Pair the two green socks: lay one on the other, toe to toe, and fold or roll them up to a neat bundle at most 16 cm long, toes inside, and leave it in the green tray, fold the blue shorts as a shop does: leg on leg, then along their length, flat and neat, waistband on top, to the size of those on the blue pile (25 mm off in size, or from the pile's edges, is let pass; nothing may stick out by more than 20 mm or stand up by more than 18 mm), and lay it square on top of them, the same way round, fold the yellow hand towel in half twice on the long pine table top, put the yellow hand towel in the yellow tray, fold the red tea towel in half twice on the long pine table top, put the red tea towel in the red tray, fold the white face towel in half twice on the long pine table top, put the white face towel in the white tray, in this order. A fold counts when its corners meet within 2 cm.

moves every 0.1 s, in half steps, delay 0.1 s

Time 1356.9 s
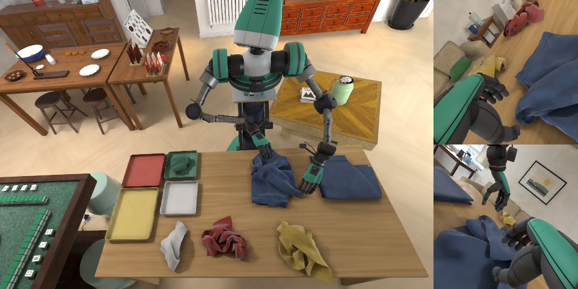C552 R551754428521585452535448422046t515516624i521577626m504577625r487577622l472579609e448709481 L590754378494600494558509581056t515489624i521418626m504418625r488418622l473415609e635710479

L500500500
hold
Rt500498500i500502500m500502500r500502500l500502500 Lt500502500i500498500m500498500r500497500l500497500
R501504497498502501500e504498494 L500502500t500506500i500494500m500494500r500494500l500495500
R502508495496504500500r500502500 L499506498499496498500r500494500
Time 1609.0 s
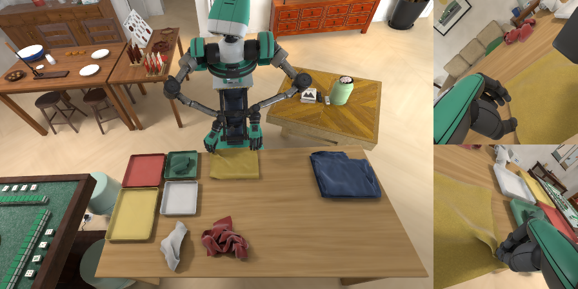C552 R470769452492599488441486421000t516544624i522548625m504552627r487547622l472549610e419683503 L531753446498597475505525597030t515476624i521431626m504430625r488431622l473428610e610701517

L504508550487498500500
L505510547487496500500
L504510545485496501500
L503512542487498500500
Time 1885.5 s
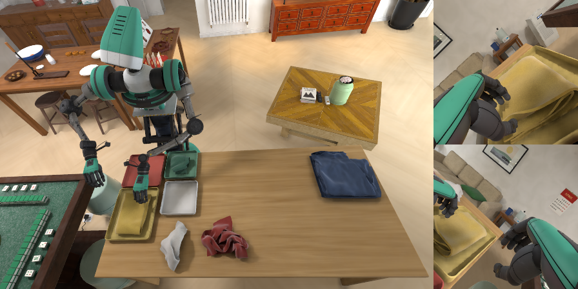C552 R321740389517586453528450418034t515522624i521572625m504572625r488572622l472574609e255699499 L371763374497595468509533594035t515478624i521427625m504428625r487427621l472425609e448717458

L500504494513500500500
L499506496513500500500
L500506496510500498500
L501506497508500499500
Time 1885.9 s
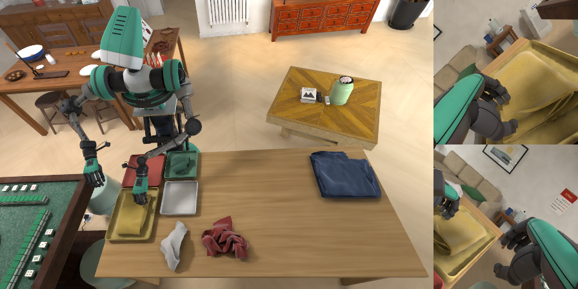C552 R321740389517586453528450418034t515522624i521572625m504572625r488572622l472574609e255699499 L371765373497597477510523597036t515478624i521427625m504428625r487427621l472425609e446715455

L501506497506500500500
L499504498504500500500
L499502498504500499500
hold
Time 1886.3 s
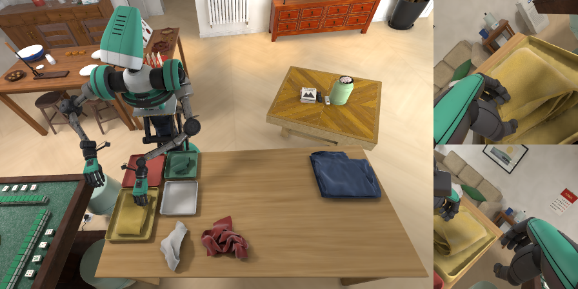C552 R321740389517586453528450418034t515522624i521572625m504572625r488572622l472574609e255699499 L371766373498598482510518598036t515478624i521427625m504428625r487427621l472425609e445714455

Lt500501500
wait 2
Lt500496500i500505500m500504500r500505500l500504500
L501500502
L501500504498500501500i500505500m500504500l500504500
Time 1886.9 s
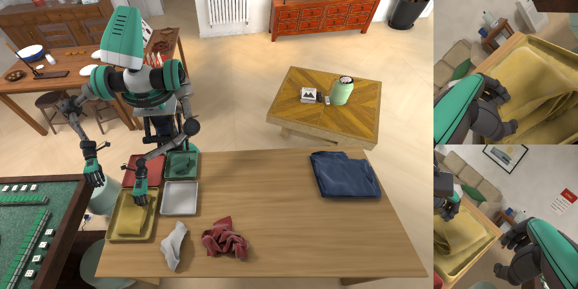C552 R321740389517586453528450418034t515522624i521572625m504572625r488572622l472574609e255699499 L371766373499599483510517598035t515478624i521428625m504428625r487427621l472426609e445714454

L502500506t500496500i500505500m500504500r500504500l500505500
L500500506498500501500i500505500m500504500r500504500l500505500
L500500506t500497500i500505500m500504500r500504500l500505500
L501502508498500501500t500497500i500505500m500504500r500505500l500506500
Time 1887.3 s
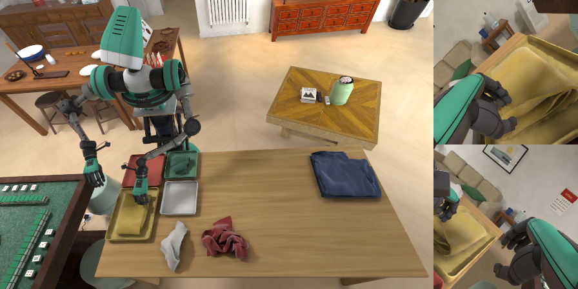C552 R321740389517586453528450418034t515522624i521572625m504572625r488572622l472574609e255699499 L371766374498598482510518598024t515473624i521435625m504434625r487434621l472432609e445714455

L503502507t500497500i500505500m500504500r500504500l501506500
L503502507497500499500t500497500i500505500m500504500r500504500l501506500
L500500506t500497500i500506500m500504500r500505500l500506500
L500500506498500501500t500496500i500506500m500504500l500506500
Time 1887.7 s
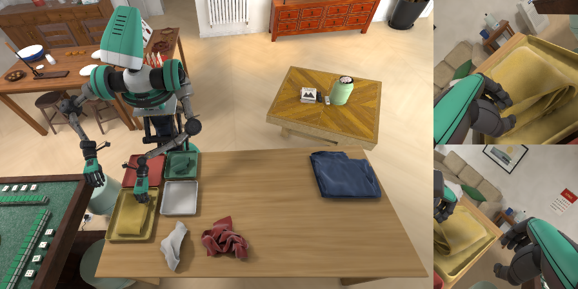C552 R321740389517586453528450418034t515522624i521572625m504572625r488572622l472574609e255699499 L372766375498598480510520598015t515470624i521441626m504439625r487439621l473439610e447715456

L500500504i500506500m500505500r500505500l500506500
L500500504t500496500i500506499m500505500r500505500l500506500
Lt500496500i500507499m500505500r500505500l500506500
Lt500495500i500506499m500505500r500505500l500505500
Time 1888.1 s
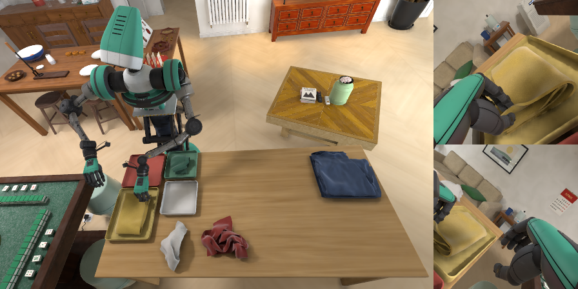C552 R321740389517586453528450418034t515522624i521572625m504572625r488572622l472574609e255699499 L372766376498598480510521597006t515466624i521447626m504444625r487444621l472446610e447716456

Lt500495500m500505500r500505500
Lt500493500m500505500r500505500
Lt500497499i499502499m500505500r500504500
Lt500491498i499506498m500501499
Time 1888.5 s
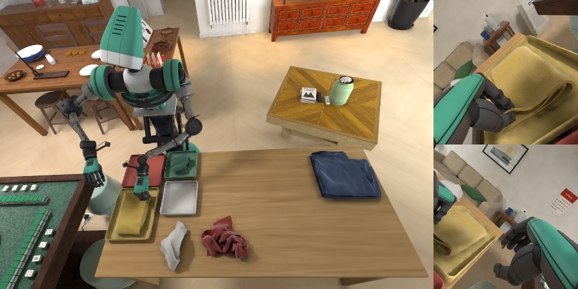C552 R321740389517586453528450418034t515522624i521572625m504572625r488572622l472574609e255699499 L372766376498598480510520597001t515466625i522450626m504449626r487450622l472451610e447716456

Lt501484495i499509497m500504498
Lt502477492i499511495m500504497
Lt502477492i498512495m500505497
hold
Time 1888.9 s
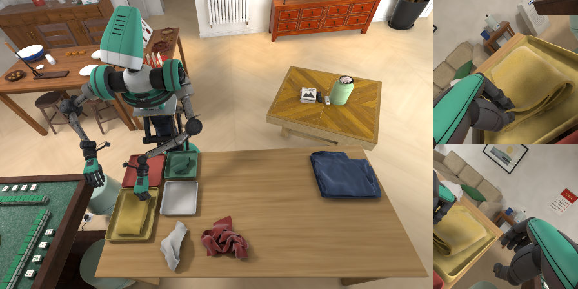C552 R321740389517586453528450418034t515522624i521572625m504572625r488572622l472574609e255699499 L372766376498598480510520597000t514464625i522450625m504450626r487453622l472451610e447716456

hold
hold
L501498502497500499500
L501496502496500500500
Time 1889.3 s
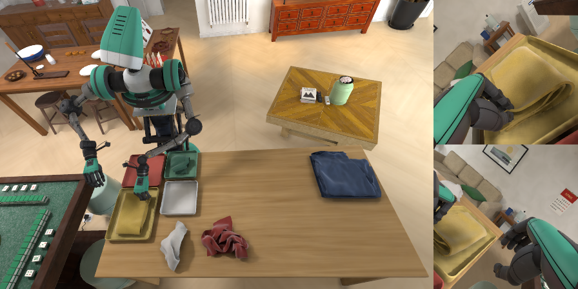C552 R321740389517586453528450418034t515522624i521572625m504572625r488572622l472574609e255699499 L372766376498598479510521597000t513463625i520450625m504450625r487453622l472451610e447716456

L501494502492500501500
L501492504488500502500
L500490506485500501500
L500488506483500500500
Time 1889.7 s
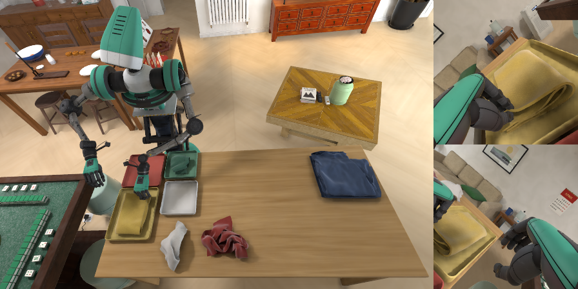C552 R321740389517586453528450418034t515522624i521572625m504572625r488572622l472574609e255699499 L372765377497596473510527596000t513463625i520450625m504450625r487453622l472451610e449717458

L500488506482500503500
L500492506482500503500
L501492504482500503500
L500494504484500502500
